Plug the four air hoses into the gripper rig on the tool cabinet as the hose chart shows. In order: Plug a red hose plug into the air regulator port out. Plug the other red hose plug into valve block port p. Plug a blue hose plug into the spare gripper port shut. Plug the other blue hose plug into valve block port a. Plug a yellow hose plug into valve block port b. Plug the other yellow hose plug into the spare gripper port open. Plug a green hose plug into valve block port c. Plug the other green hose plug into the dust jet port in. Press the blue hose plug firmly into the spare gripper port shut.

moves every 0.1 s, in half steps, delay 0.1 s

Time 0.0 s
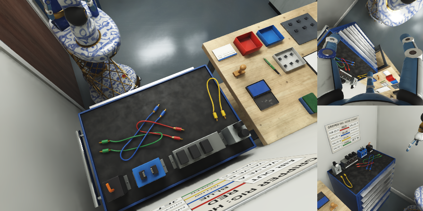C570 R426612389500600500570499571142t500418647i571541647m429541647e393590451

hold
B502502498
B508506492
B516511484
B524517476
B531522469
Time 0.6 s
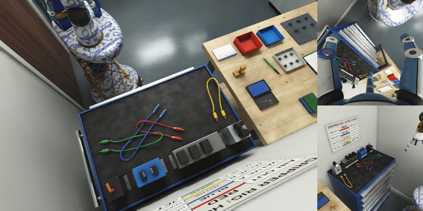C570 R430612385501600500573499568142t500418647i571541647m429541647e401590449

B538526464
B543529459
B546531455
B547532454
B547532455
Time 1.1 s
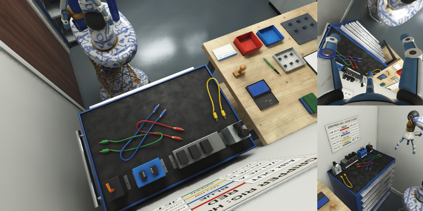C570 R446612373500600500583499556142t500418647i571541647m429541647e427590440

B546532455
B543529458
B538526463
B533523468
B525518475
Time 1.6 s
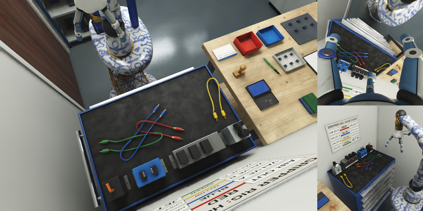C570 R459612358500600500590500543142t500418647i571541647m429541647e450590428

B518513483
B510507490
hold
hold
hold
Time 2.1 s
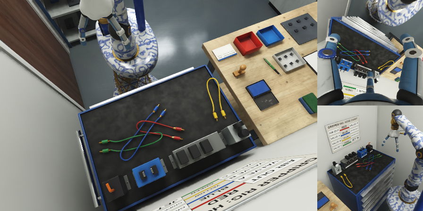C570 R461612355501600500592499540142t500418647i571541647m429541647e455590424

hold
hold
hold
hold
hold
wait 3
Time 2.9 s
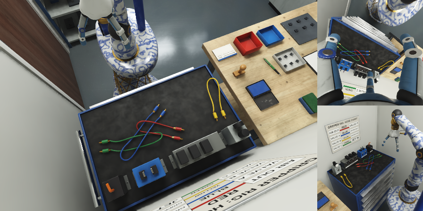C570 R461612354501600500592499540142t500418647i571541647m429541647e455590424

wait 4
R512508499500504500500t500505500i495497500m505497500
R523516498500508500500t500511500i491495500m509495500
R535526497500512500500t500511500i490494500m510494500
R543532495500516500500t500510499i491495499m509495499
R550538494500518500500t500507500i491495500m509495500
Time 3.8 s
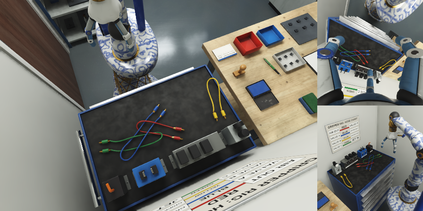C570 R468617354500600500595500531122t500431647i559534647m441534647e455590426

R557540493498520499500t500505500i490495500m510495500
R559542494498520499500t500505500i490494500m510494500
R556542495499520497500t500506500i490494500m510494500
R555540494499520497500t500508500i490494500m510494500
R555540492500520500500t500508500i490494499m510494499
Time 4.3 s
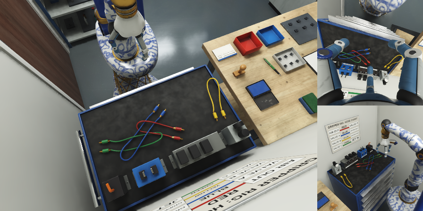C570 R484629352500600500599500513093t500440647i545526647m455526647e456590425

R557542493500520500500t500509500i490494496m510494496
R557542493499520497500t500509500i490494491m510494491
R556542495499522497500t500509500i489494487m511494487
R556540495498520499500t500510497i490494490m510494490
R557542493498520499500t500511492i490494494m510494494
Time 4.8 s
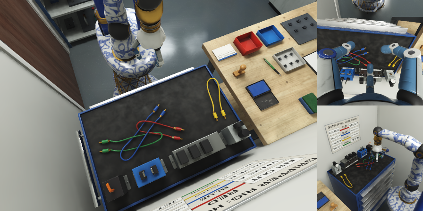C570 R500641351500600500600500493057t500455646i528516634m472516634e457590418

R557542493499520497500t500512488i491495498m509495498
R557542493499520497500t500512489i495497499m505497499
R557542493498520499500t500510493i496498500m504497500
R557542493500522500500t500508497
R556540495501520498500t500506499i498499500m502499500
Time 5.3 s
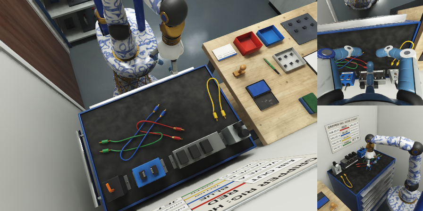C570 R515652349499600500596501473032t500473633i519511633m481511633e458592406

R556540495499520497500t500505500
R556542495498520499500t500504500
R555542492498520499500i498499499m502499499
R555540492499520497500t500505498i495497497m506497497
R557540493499520497500t500501500i499499500m501499500
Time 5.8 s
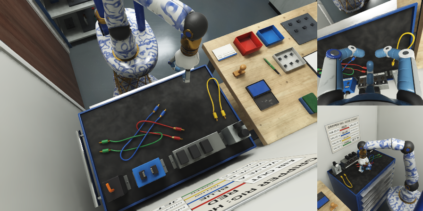C570 R531664347500600500589500455024t500479632i517510631m483510632e464596393

R557542493498520499500i501501501m499501501
R557542493498522499500
R556542495499522497500m498501501
R556542495499520497500
R556540495498520499500
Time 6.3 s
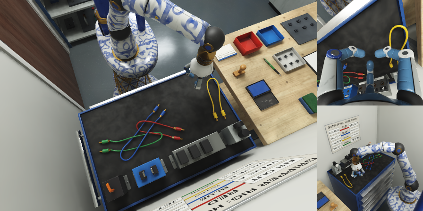C570 R545674346500600500580500439025t500479632i518511632m482510632e472601384

R557540493498520499500e543534468
R559540494499520497500
R552536495501520498500
R545530495498516499500
R536522495498512499500
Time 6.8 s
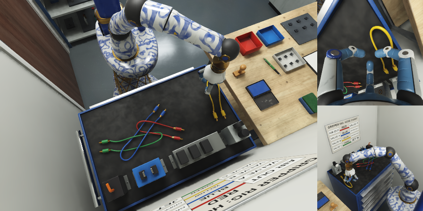C570 R560685344499600501567501426025t500479632i518511632m482510633e485611376

R526512497499508497500
R514506498499506497500
R507504499
hold
R500500500500500500500
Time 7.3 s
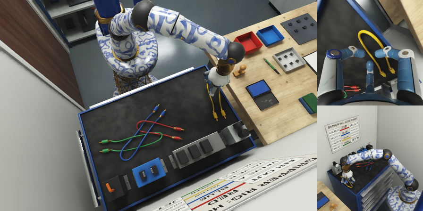C570 R565688344500600500562500422025t500479632i518511632m482510633e491615375

R500498500
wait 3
R488508496500490500500
R479516494500480500500
R480526495500482500500
R490532497500490500500
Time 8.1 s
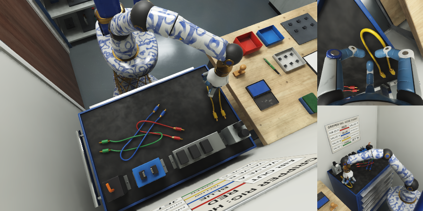C570 R563690343500600500569500428025t500479632i518511632m482510633e488614374

R496528500500496500500
R498518499
R498510499
R500504500
hold
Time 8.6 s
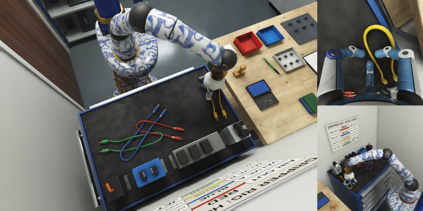C570 R562696343500600500571500430025t500479632i518511632m482510633e488615373

Rt500503500i498498500m502499500
R500500500t500505500i496497500m504498500
Rt500505500m504498500
Rt500504500i496498500m504498500
Rt500504500i496498500m504497500
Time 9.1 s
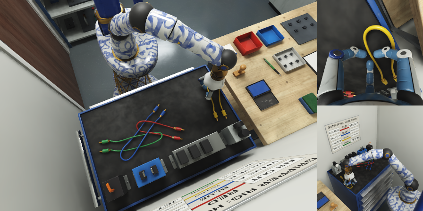C570 R562696343500600500571500430017t500484632i514508632m485508633e488615373

Rt500504500i496498500m504497500
Rt500504500i496498500m504497500
Rt500504500i496497500m505498500
Rt500504500i496497500m505498500
Rt500504500i496497500m505498500
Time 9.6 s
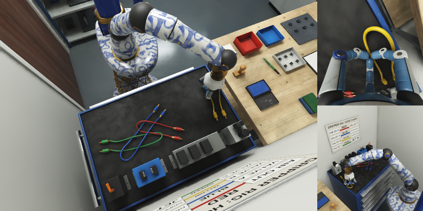C570 R562696343500600500571500430004t500490632i509505633m491505633e488615373

Rt500505500i495498500m505497500
Rt500505500i495498500m505497499
Rt500506499i494497499m506496498
Rt500507499i493497498m502499498
Rt500503498i496498497m505497497
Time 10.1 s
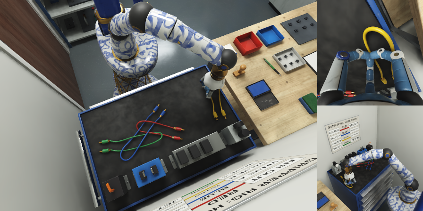C570 R562696343500600500571499430000t500493634i507504635m493504635e488615373

Rt500506495i492496494m508495494
Rt500508494i490494492m511493492
Rt500509493i489494491m511493491
Rm511493491
hold
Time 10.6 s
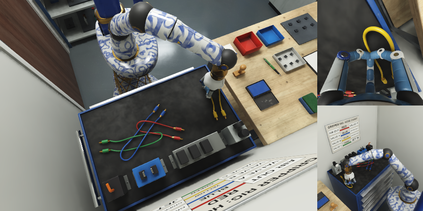C570 R562696343500600500571500430000t500494634i507504635m494504635e488615373

Rt500508494
hold
hold
hold
hold
R500496500
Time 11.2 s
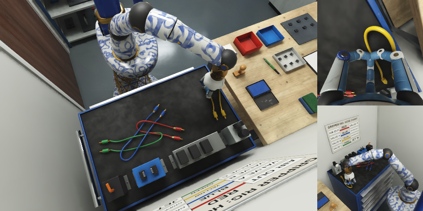C570 R562696343500600500571500430000t500494633i506504634m495504634e488615373

R500490500
R500484500
R499482502
R499488502
Rt500505497i493496496m506495495
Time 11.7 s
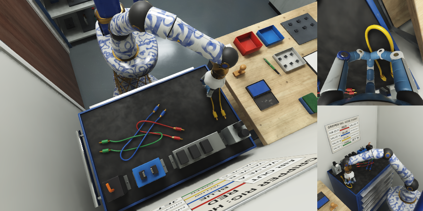C570 R562693343500600500571500430000t500494633i506504634m495504634e488614374

Rt500503498i496497497m504497497
Rt500502498
Rm504497496
hold
Ri495497496m505497496
R500500500500502500500m505498496
R499498497500516500500t500499498i500500497m500500497
R499498497500528500500t500490499i507504498m493504498
R498500499500520500500t500485501i512507499m488507499
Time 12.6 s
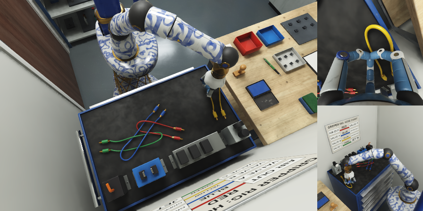C570 R562692342500600500565500424000t500492633i507504633m493505633e488614375

R496502498t500487500i511507500m489507500
R496502498
R498502499t500498499m497502500
R498506499i501500500m499500500
R498508499
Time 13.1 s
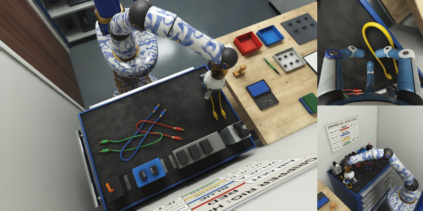C570 R561693342500600500561500420027t500478632i519511632m482512633e488614375

R500510500t500501500m500499500
R500512500
R500514500i499500500
R500514500
R500512500
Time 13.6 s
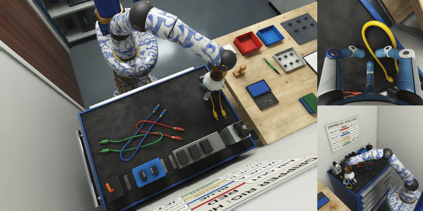C570 R561696342500600500561500420026t500479632i519511632m482511633e489615374

R500508500
R499504502
hold
R500504500
Rt500500501
Ri501499501
hold
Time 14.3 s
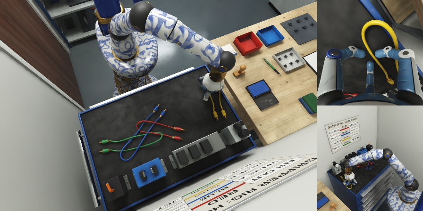C570 R561698342500600500561500420026t500479632i518511632m482511632e489615374

Rt500502501i499498501m502498501
Rt500504501i496498501m504497501
R500502500
Rt500504500i496498500m504498500
Rt500504500i496497500m505498500
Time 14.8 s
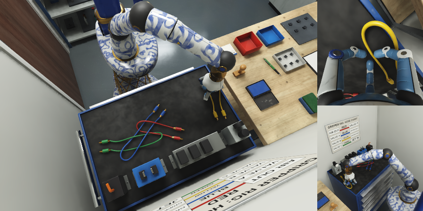C570 R561697342500600500561500420019t500483633i515509633m485508633e489615374

Rt500504500i496497500m505498500
Rt500504500i496498500m504498500
Rt500504500i496498500m504497500
Rt500504500i496498500m504497500
Rt500504500i495498500m505497500
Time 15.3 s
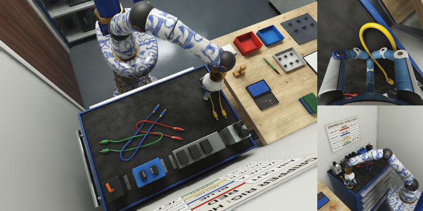C570 R561697342500600500561500420008t500488633i511506633m490506633e489615374

Rt500505500i495497500
Rt500501499i498499499m502499499
Rt500504497i494497496m505497496
Rt500506496i491495494m509495494
Rt500508495i490495493m510494493
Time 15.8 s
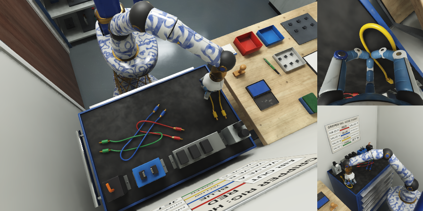C570 R561697342500600500561500420006t500490633i510506633m491505634e489615374

R497498501
R497492501
R500484500
R500480500t500506496
hold
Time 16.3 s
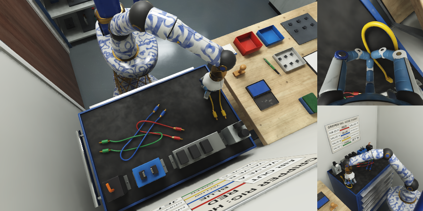C570 R561695342500600500561500420004t500491633i510505634m491505634e488614374

R500496500
hold
hold
R495492511500498500500
R490482524
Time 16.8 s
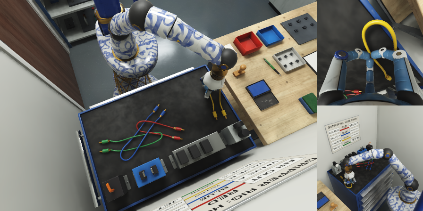C570 R561694342500600500561500421004t500491633i510505634m491505634e488614375

R484472537500496500500
R480466546500492500500
R473460549500484500500e464466527
R468458551502476501500
R462460550502466501500
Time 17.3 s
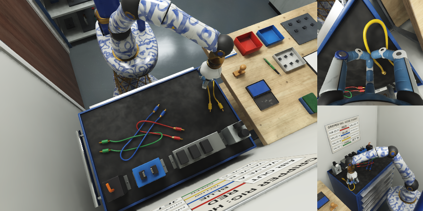C570 R556686352501600499567499425003t500492632i510505634m491504634e482606381

R458462548501458503500
R454468538501452503500
R455476527502450501500
R455486514502450501500
R455494505501448503500
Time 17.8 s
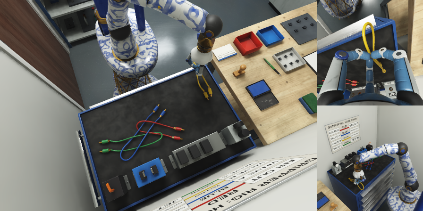C570 R544677364501600499592499461003t500492632i510505634m491504634e468596393

R456504494501448503500
R455512487501450503500
R454518480502450501500
R455522473502450501500
R456530467499450502500
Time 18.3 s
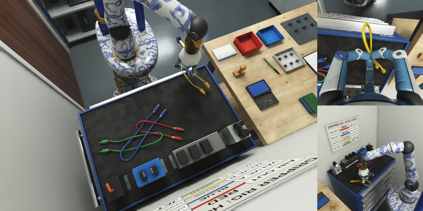C570 R532680361500600500600500508003t500492632i510505634m491504634e462594397

R457536461499452502500
R463544457500458500500
R470548454500464500500
R478546455499472502500
R483540462499480502500e491518455
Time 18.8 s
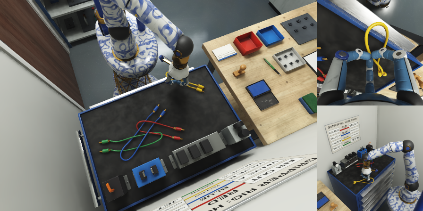C570 R522691349500600500589500546003t500492632i510505634m491503633e459597388

R489530472500486500500
R492520480500490500500
R496510491i490495493
R497504496498498499500
hold
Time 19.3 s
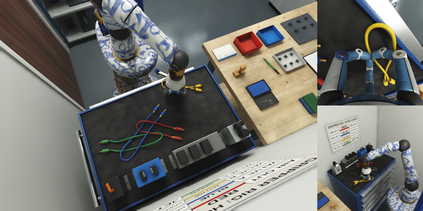C570 R520697344500600500584500555002t500492632i510505633m492503633e458599383

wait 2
Rt500504497i490495494
Rt500497501i497499498m501501499
Rt500483504i511507503m487509504
Rt500475506i520513505m477515506
Rt500475505i523514506m476516506
Rt500479503i522513504m477514504
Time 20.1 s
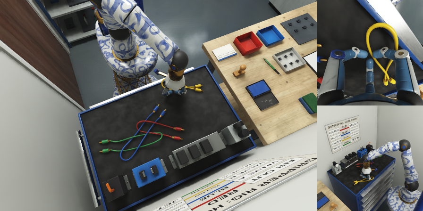C570 R519697344500600500583500555029t500476635i519511635m481511635e458599383

Rt500484501i519510503m481511503
Rt500488500i516509503m484509502
Rt500493500i513507503m487507503
Rt500499499i511506504
Rt500503498m492504504
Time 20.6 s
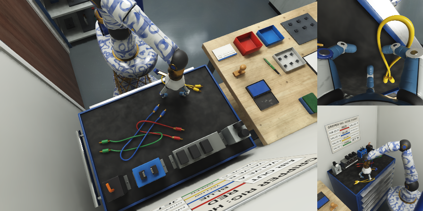C570 R519696343501600500583499555066t500457636i533519636m465521636e457599383

Rt500505498i509505505m493504504
Rt500504502m494503504
Rt500503504i509504505m495503504
Ri508504505m495502504
Ri508504505m496502504
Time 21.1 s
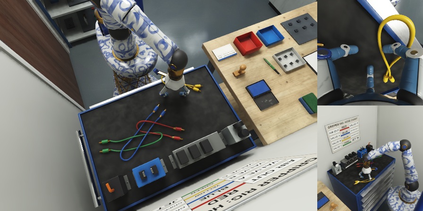C570 R519696343501600500583499555062t500462637i534520637m465521638e457599384

Rt500501501m496501504
Rt500501501m497501504
Ri507504504m497501503
Ri507504504m497501503
R501516503i506504504m498500502
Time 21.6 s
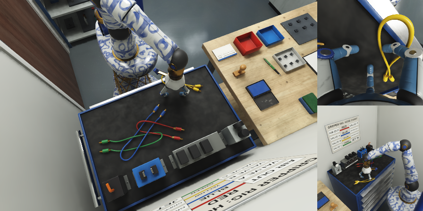C570 R520695343501600500583499555061t500463639i534519639m465520639e457599384

Ri506503504
Rm499500502
Rt500501500i505504503
R499514502m500500501
R499512502i504504503m500499501
R499510502m501499501
R501506503
R501500503i503503503
R499490502t500499500i503503502m502498500
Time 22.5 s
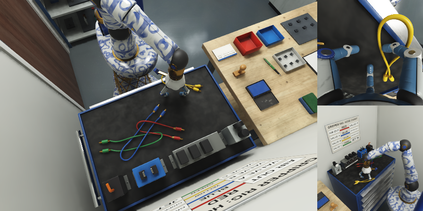C570 R520695343501600500583499555060t500464639i534519640m466519640e457599384

R501478503i502503501m502499499
R501466503i499500499
R499462502i497498498m501500499
R500464500i496497498m500500499
R500468500i497498498
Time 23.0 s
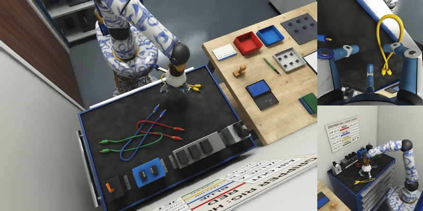C570 R520687344500600500583500555059t500463639i534520640m468518639e457597388

R501480498
R500494500
hold
hold
R499488484504512500500t500501499i498498497m502499497
R496476467511526501500t500508494i493496494m507496494
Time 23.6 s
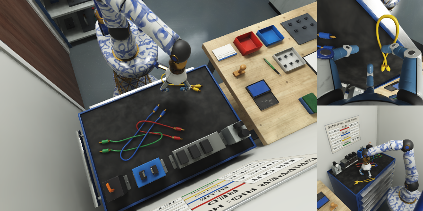C570 R520684343500600500584500554058t500463639i532519639m468518638e457597388

R496478453514538498500t500511494i490494495m510494495
R498482450515548496500t500510496i491495497m510495497
R497488447517556497500m506497499
R496494445516562495500t500503499i495497499m505497499
R495500444515564492500t500502500i496497500m504498500
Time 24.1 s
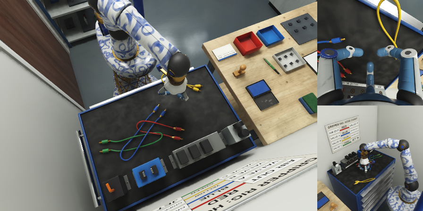C570 R519679331505599514599493513033t500475633i521512633m479512633e457603376

R494500445514564489500t500503500i497498500m503498500
R493502447512564488500t500503499i499499499m501499499
R491502446510564485500t500505498i497498497m503498497
R488502447508564484500t500499500i499500500m501500500
R486502451508564484500t500501500i497499499m503499499
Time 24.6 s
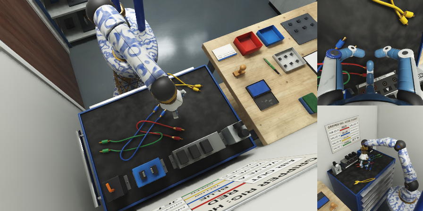C570 R518679316526595517587484453023t500480631i517509631m484509631e454606370

R485508450504564482500t500500501i501501501m499501501
R486514448503562481500t500502500i499499500m501499500
R494528450500556482500i502501501m498501501
R503540454499550484500
R508538466497538487500t500500501i501501501
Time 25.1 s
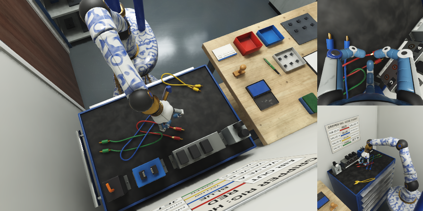C570 R516684301546589500544477413022t500480632i517510632m484510632e450607370

R509532478497526492500
R506522487498516495500
R505512494497508496500
R502504496
hold
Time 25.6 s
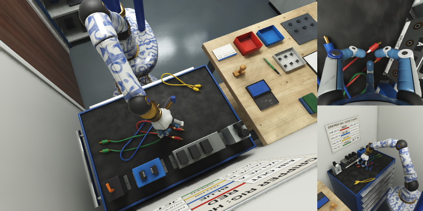C570 R518690296551586490526474407024t500480633i517510633m483510632e450607369

R500500500500500500500
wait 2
R513510502
R522520504
R519528503500502500500
R508528502
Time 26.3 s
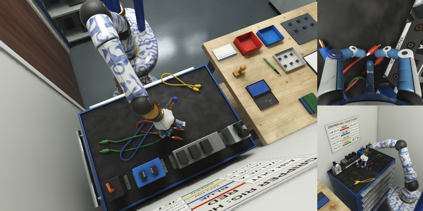C570 R520692296551586490526474407024t500480633i517510633m483510632e451608368

R502520501
hold
hold
Rm500499501
Ri500499500
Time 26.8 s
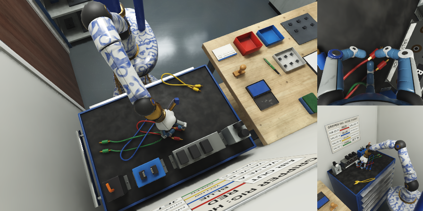C570 R521695297550586490525474407023t500481632i517511633m483511632e452609367

R498502495t500498501e492506494
R497502492t500502501m502498500
R499504493t500505500m504497500
R500506496m504497500
R500506496t500504500m505497500
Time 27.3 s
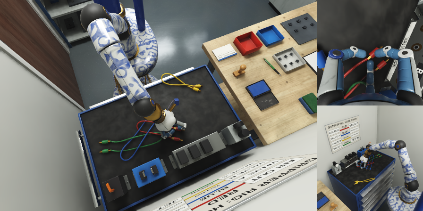C570 R521695296550586490525474407019t500484633i518509633m486509633e451610366

R499506497t500504500m505497499
Rt500504500i500501500m505497499
R500506500t500504500m500500499
Rt500500499i498500500m502499499
R501506498t500502498i494498498m505496496
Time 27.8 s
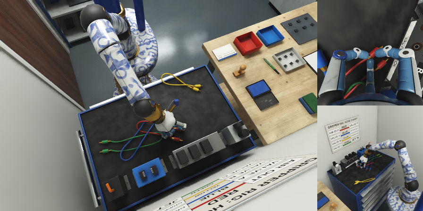C570 R521696295551586490525474407014t500489633i519510632m489507633e451610366

R501506498
hold
hold
hold
R500500500
